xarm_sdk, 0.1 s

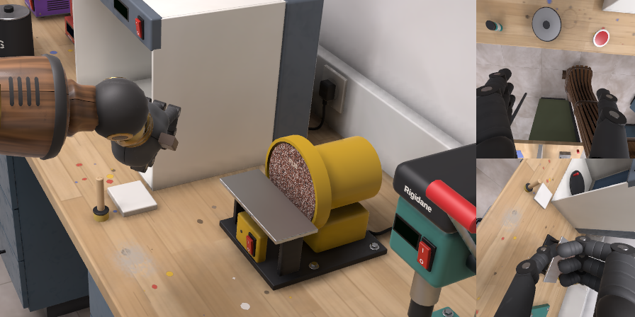R 536 -519 257, 44 58 -69, 54 44 72, 0, tips 0 0 145, 23 11 108, 0 11 108, -23 11 108. L 436 370 367, 0 0 -100, 0 -100 0, 126, tips 0 76 145, 23 -74 147, 0 -74 147, -23 -74 147. Camera 141 -1450 879, 43 73 -53, 88 -47 6
right.set_servo_cartesian([535.6, -518.9, 257.2, 133.7, -7.1, 136.4])
right.set_gripper_position(0)
right.move_thumb(0.0, 0.2, 144.9)
right.move_index(23.0, 11.1, 108.0)
right.move_middle(0.0, 11.1, 108.4)
right.move_ring(-23.0, 11.1, 108.0)
left.set_servo_cartesian([435.9, 370.1, 367.3, 180.0, 0.0, 0.0])
left.set_gripper_position(850)
left.move_thumb(0.0, 75.8, 144.9)
left.move_index(23.0, -74.1, 146.5)
left.move_middle(0.0, -74.1, 146.5)
left.move_ring(-23.0, -74.1, 146.5)

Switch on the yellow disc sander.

right.set_servo_cartesian([554.4, -522.9, 235.4, 124.8, -12.1, 127.9])
right.move_thumb(0.0, -0.1, 144.8)
right.move_index(23.0, 11.2, 107.9)
right.move_middle(0.0, 11.2, 108.7)
right.move_ring(-23.0, 11.2, 107.9)
left.set_servo_cartesian([436.7, 369.6, 367.4, 180.0, 0.0, 0.0])
